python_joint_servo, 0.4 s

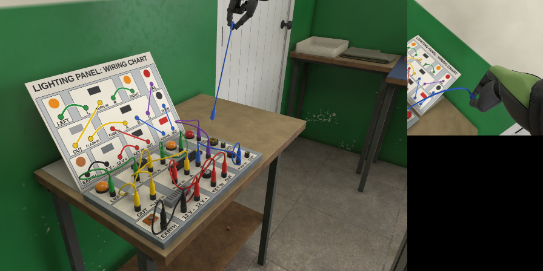R joints -30 89 128 -48 91, 475 -381 1186, 38 -12 -92, 91 -14 40, 0, tips 14 37 124, 16 58 126, 7 45 63, -10 43 55. Torso joints 919. Camera 345 620 1332, 19 -86 -47, -98 -22 1
arm.servo_j([-0.520, 1.549, 2.234, -0.842, 1.589])
arm.gripper.move(0.000)
arm.move_thumb(0.014, 0.037, 0.124)
arm.move_index(0.016, 0.058, 0.126)
arm.move_middle(0.007, 0.045, 0.063)
arm.move_ring(-0.010, 0.043, 0.055)
torso.move(0.919)

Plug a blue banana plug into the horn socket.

arm.servo_j([-0.522, 1.546, 2.138, -0.574, 1.676])
arm.move_thumb(0.019, 0.057, 0.115)
arm.move_index(0.020, 0.038, 0.117)
arm.move_ring(-0.010, 0.043, 0.056)
